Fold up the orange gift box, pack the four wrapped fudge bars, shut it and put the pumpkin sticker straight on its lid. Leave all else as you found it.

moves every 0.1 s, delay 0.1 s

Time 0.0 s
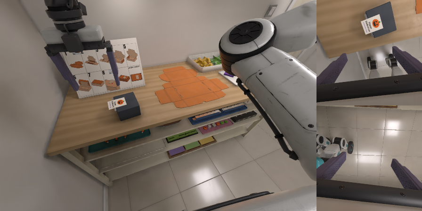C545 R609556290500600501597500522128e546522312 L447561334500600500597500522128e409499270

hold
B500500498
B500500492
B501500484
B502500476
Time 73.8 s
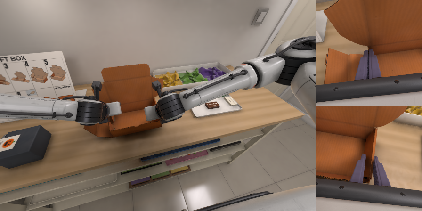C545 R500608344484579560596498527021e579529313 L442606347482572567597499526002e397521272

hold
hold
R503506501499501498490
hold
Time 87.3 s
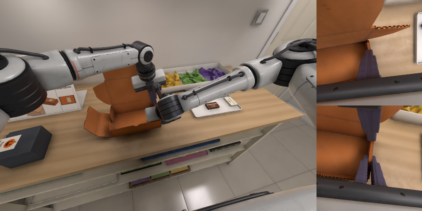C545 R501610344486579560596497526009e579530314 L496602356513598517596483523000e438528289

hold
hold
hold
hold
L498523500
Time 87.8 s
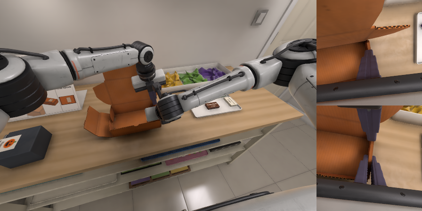C545 R501610344486579560596497526009e579530314 L496602356513598517596483523000e438528289

R500502500499500499514 L496524500
R500502500499500499511 L495526500
L495528500
L495528500
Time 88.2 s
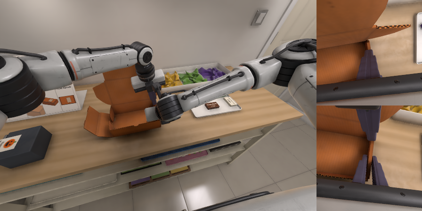C545 R501610344487580559596497526023e579530314 L495602356514597518596482523000e437528289

R500501503
hold
hold
hold
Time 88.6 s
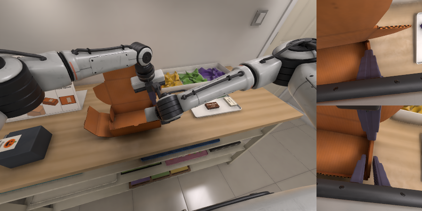C545 R501610344487580559596496526020e578530314 L495602356514597518596482523000e437528289

hold
R500503503
R500504504
R500505504
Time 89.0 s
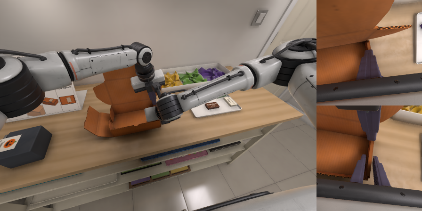C545 R501610344487580559596496526020e578530314 L495602356514597518596482523000e437528289

hold
hold
hold
L497508501
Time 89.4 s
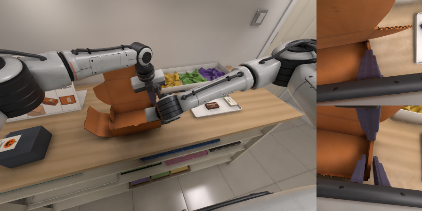C545 R501611344487580559596496526020e578530314 L495602356514597518596482523000e437528289

R500502503500500500480 L497489501500500504526e504489499
L488476495505499505500e487474495
L475469486510499505500e466465489
L460476479512499506500e452465482
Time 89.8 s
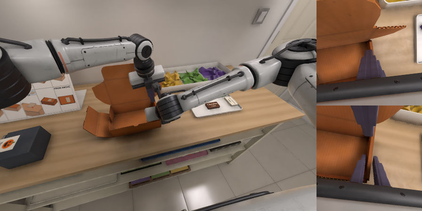C545 R501611344487580559596496526020e578530313 L492595353509597522596486523000e435523287

L449484475512499507500e447469476
L443488475512499507500e449475472
L441490479512498507500e452481469
L440493482512497506500e456486467
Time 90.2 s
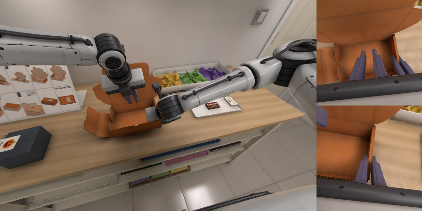C545 R501611344486579559596497526009e579530313 L469587343499591541597491522026e413509277

L438494482512497506500e457491464
L437493481510497506500e456498460
L438493479507497504524e456503455
L440495475501498500500e455509447
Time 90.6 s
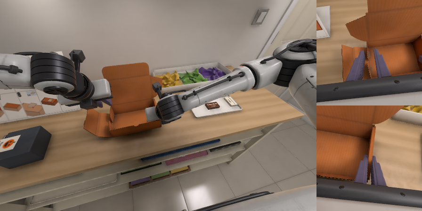C545 R501611344486579559596497526009e579530313 L442584334490582556597494525035e392505260

L443498471494500495500e458516441
L448508473491501493500e467521446
L455522478491501494500e475531459
L467535485493500496500e483533476
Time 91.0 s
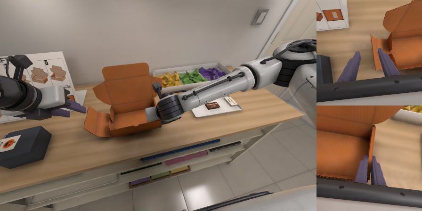C545 R501611344486579559596497526009e579530313 L419585323497586550596488525050e374512235

L481544492496500497500e491525490
L492534497
L498514498
L500502499
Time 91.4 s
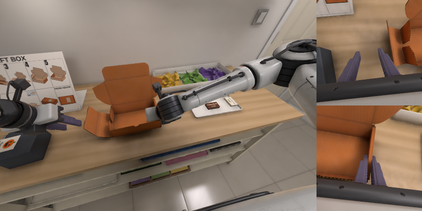C545 R501611344486579559596497526009e579530313 L411600319501589546596486525050e369523228

hold
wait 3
L500500501
hold
hold
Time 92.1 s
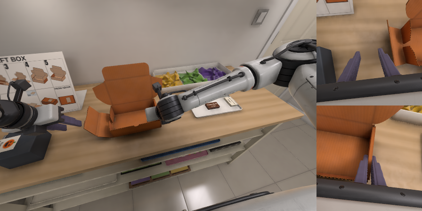C545 R501611344486579559596497526009e579530313 L411600319501589546596486525050e369523228

L502501501500500499500
L513505504503499495500
L525508508506499492500
L530506509508499490500
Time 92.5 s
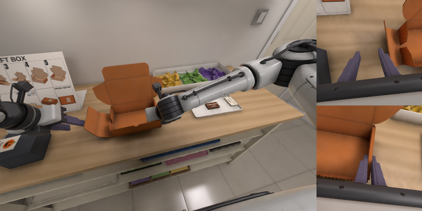C545 R501611344486579559596497526009e579530313 L415602320505587549595481526050e369524229

L530500509509498489500
L528497507510498489500
L529498507509499490500e500506503
L526499507508498491500
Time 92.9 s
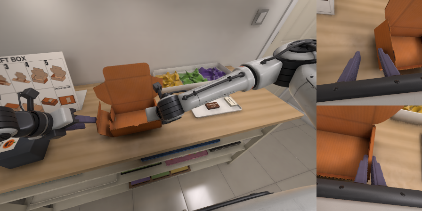C545 R501611344486579559597497526009e579530313 L428602324516578561589463524050e369528230

L525499506506498492500
L525500505504499495500
L525501506502500500500
L524502506500500504505
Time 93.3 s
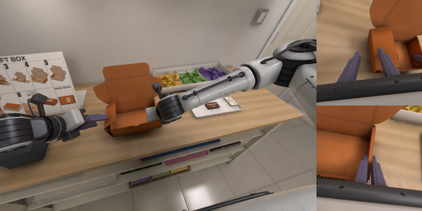C545 R501611344486579559596497526009e579530313 L439601327521570568585453523050e370531235

L522504505497500508500e519491539
L519506505495501514500e525485545
L515508504495501518494e533484548
L507510503495500520500
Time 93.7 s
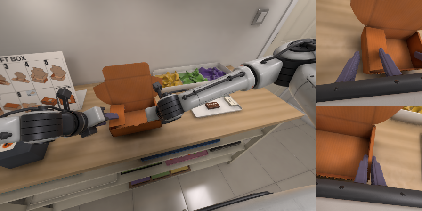C545 R501611344486579559597497526009e579530313 L448602329510575565591467525055e377528251

L500513501494500521480
L495513500494500520500
L494512499494500520469
L492513498495500519500
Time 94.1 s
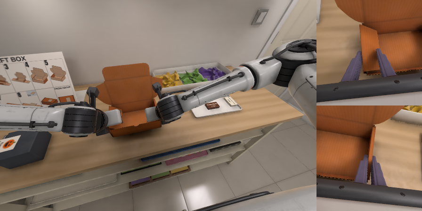C545 R501611344486579559597497526009e579530313 L449607330486580559597498526030e392523268

L493510498496500515484e526496518
L491508498
L492508498499499500490
L493508498500499495490
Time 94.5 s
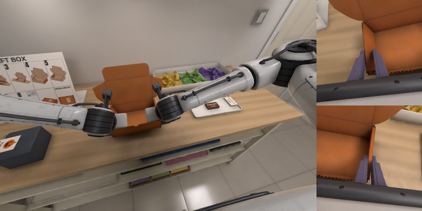C545 R501611344486579559597497526009e578530313 L447608329474578556596514525021e401521275

L495507499500499493490
L496506499500499495491
L497505499500499497492
L497504499500498499493
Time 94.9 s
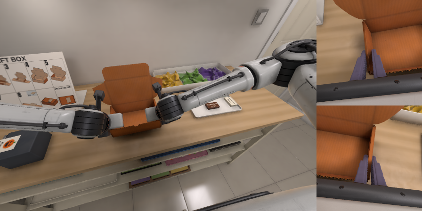C545 R501611344486579559597497526009e579530313 L447609329482579558597504525014e395523271

L497504499499498500493
L497504500499499501493
hold
hold
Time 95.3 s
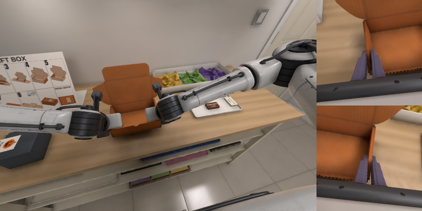C545 R501611344486579559596497526009e579530313 L447609329484580558597502525012e394523270

hold
hold
R500501500500500499517
hold
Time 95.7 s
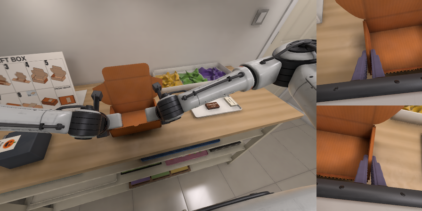C545 R501611344486579559596497526009e579530313 L447610329484580558597502525011e394523270

hold
hold
R500497499
R503481486
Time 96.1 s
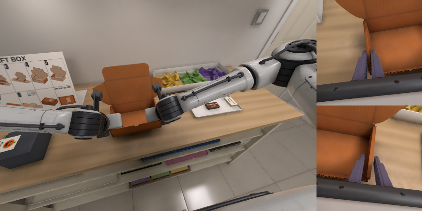C545 R501611344487580559596497526026e579530313 L447610329483580558597502525010e394523270

R505466473
R504466476498500500500e507478495
R498475488495499501492e505482495
R481484504490498502500 L499502500500499501496
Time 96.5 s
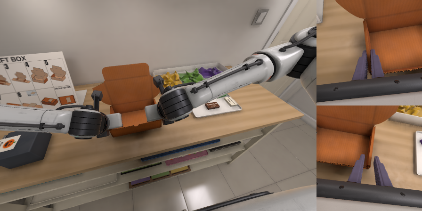C545 R502598335486581557596497527026e581523312 L446609329483580558597502525009e394523270

R462489516485498503500
R446492521483497504492
R437493522483497504500
R437496518484497503496e444509506
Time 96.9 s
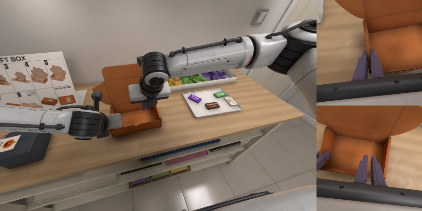C545 R484594341481591537595508530010e573522313 L446610329483580558597502525009e394523270

R439499512485497503500e442510501
R445503505487499501500
R451506500490500498500
R457510497493500497500
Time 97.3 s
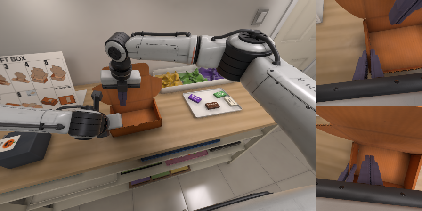C545 R458594345479597515594516529001e547526314 L446609329483580558597502525008e394523270

R466516495496500499500
R478519495
R490517498
R498515501
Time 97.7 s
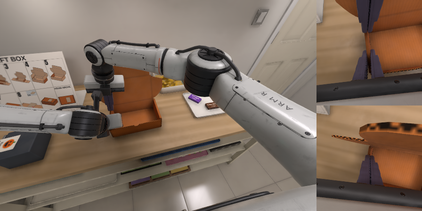C545 R445600342481598509594516529001e527532307 L446610329483580558597502525008e394523270

R501514502
R501518502500500499497
R501522502
R501524501
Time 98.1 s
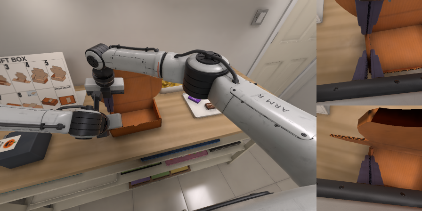C545 R444602343480598509594517529002e526534308 L446610329483580558597502525009e394524270

R501526501
hold
hold
hold
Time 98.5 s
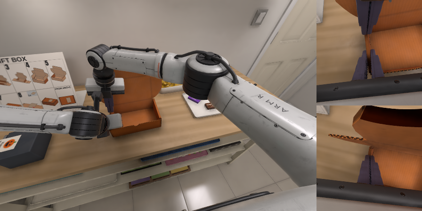C545 R444602343479597509594517529001e526535308 L446610330483580558597502526009e394524270

hold
hold
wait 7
R502525501
R503527501e502508501 L499501501499500501514
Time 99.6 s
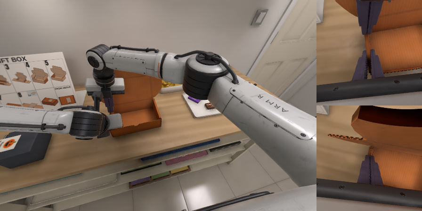C545 R444602343480597509594517528001e526535308 L446610330483580558597502526009e394524271

R504529501e501508501 L499501501499500501511
R504531501
hold
R504530501
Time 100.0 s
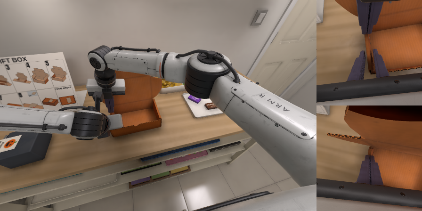C545 R445603344478597509594518528001e527534309 L446610329482580558597503525023e394524271

L498502503
hold
L498502503500499500507
hold
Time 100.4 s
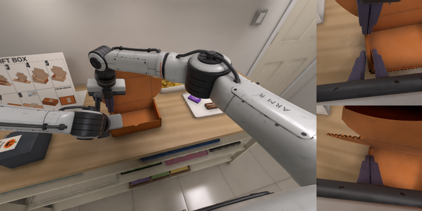C545 R445603344478597509594519528001e527534309 L446610329482580558597504526020e394524271

hold
hold
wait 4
L498504503
L498505504
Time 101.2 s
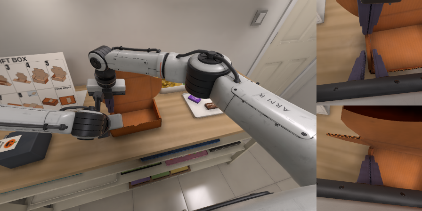C545 R444603343478597509594519528001e527534309 L446610329481579558596504526020e394524271

L498504504
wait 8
R505532502
R505534502
hold
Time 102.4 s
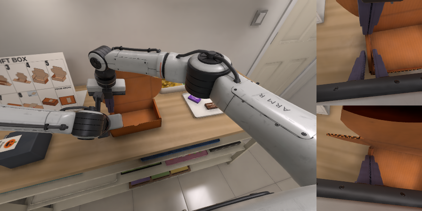C545 R444603344478597509594519528001e527534309 L446610330481579558596504526020e394524272

R505534502500500496500
hold
hold
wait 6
R503516501 L499503503499500499510
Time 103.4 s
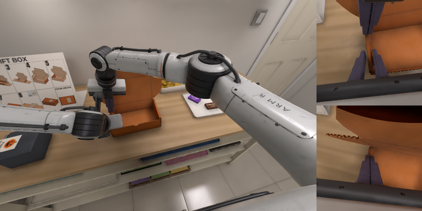C545 R444603344477597509594519528001e528535309 L446610330481579558596504526020e394524272

R502499501
R506485501502500497500
R515474502505500499540 L500499500
R536476503507500500540e544479515
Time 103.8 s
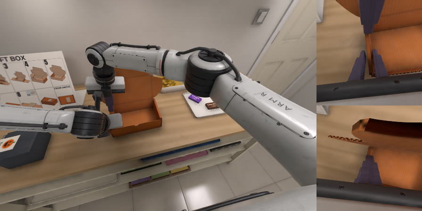C545 R446599342481598509595516528000e529532308 L446611329482580557596503526020e395524270

R553485504507500500540e562480516
R562491505506501500540e567484511 L502497496
R567496505505501498540e564490505 L506482482
R570500504504501496540e561495500 L508470473499502500500
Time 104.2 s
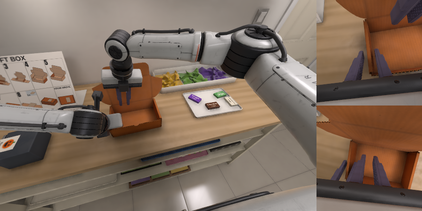C545 R467591344480596520595514529031e553524314 L446609329482580557596503526030e394523270

R572502505504502495534e561495494 L502466479495508499500
R571503506504502495500e557496489 L492468489490514498514e475473464
R561503506504501496500e549500487 L480473494487519497500e469479453
R553504506503501496500e541502487 L471476496485522497500
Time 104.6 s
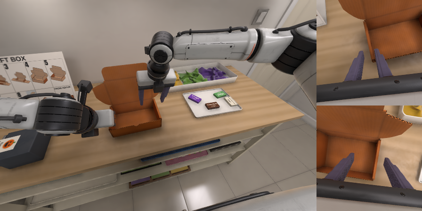C545 R498591347485595528596507528084e580521312 L446595320490584553599503514030e388513260

R549504508502501496500e536502486 L464477497485522496500
R546504509502501497500e533504485 L457478498486521496500
R543504509e531505484 L452479498487520497500e484517476
R543505510501501499500e529505483 L451479498488519497500e490520489
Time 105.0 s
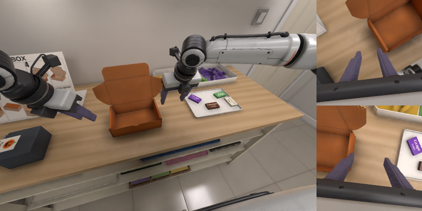C545 R520593350489594532596502527084e598523305 L431585319510594533598496482044e376513240

R552508513 L467487498491514498500e496512499
R563512517500502499500 L488496499
R569517519
R569520521
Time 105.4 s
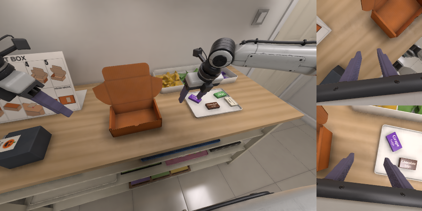C545 R543596356491594533597500525084e613527295 L417578318519596519592489464044e373518237

R569520521500501499500
R568520520
R546514514e509504488
R517506505501501500500
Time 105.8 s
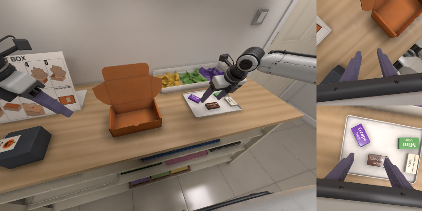C545 R574605366492594533597500524084e624533284 L417578318518597519593490464044e373518237

R501500501
hold
hold
hold
